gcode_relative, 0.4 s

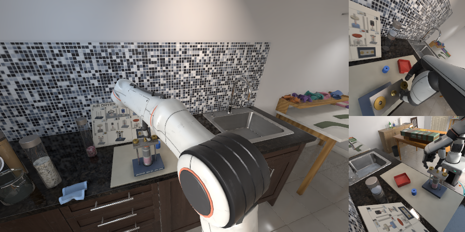R 639 98 198, -1 0 -100, 62 -79 -1, 23, tips 21 36 177, 21 98 178, 9 62 105, -14 57 94, -30 55 84. Camera 31 136 618, 86 -20 -46, -23 -97 0

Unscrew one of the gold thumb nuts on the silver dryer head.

G91 G1 X0.3 Y-0.3 Z-1.2 A0.0 B0.0 C0.0 S16.3
M100 (thumb) -0.1 5.1 0.0
M100 (index) 0.4 -3.6 0.1
